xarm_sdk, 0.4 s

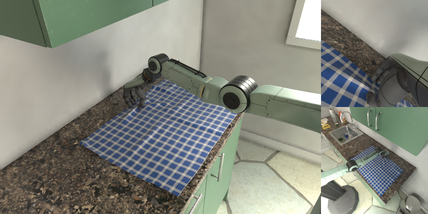R 183 862 18, 0 2 -100, 2 100 2, 33, tips 20 34 147, 27 84 149, 5 87 149, -16 86 146. Camera -571 223 681, 68 46 -57, 54 -84 -3
arm.set_servo_cartesian([182.7, 861.9, 18.1, 179.1, 0.2, 178.9])
arm.set_gripper_position(242)
arm.move_thumb(20.2, 33.7, 146.7)
arm.move_index(27.0, 83.7, 148.8)
arm.move_middle(5.3, 87.5, 148.8)
arm.move_ring(-15.8, 85.8, 145.5)

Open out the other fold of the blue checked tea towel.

arm.set_servo_cartesian([182.6, 862.7, 15.1, 179.1, 0.2, 178.9])
arm.set_gripper_position(74)
arm.move_thumb(20.3, 45.2, 145.5)
arm.move_index(27.0, 74.7, 147.9)
arm.move_middle(5.3, 79.5, 147.9)
arm.move_ring(-15.8, 78.4, 145.5)
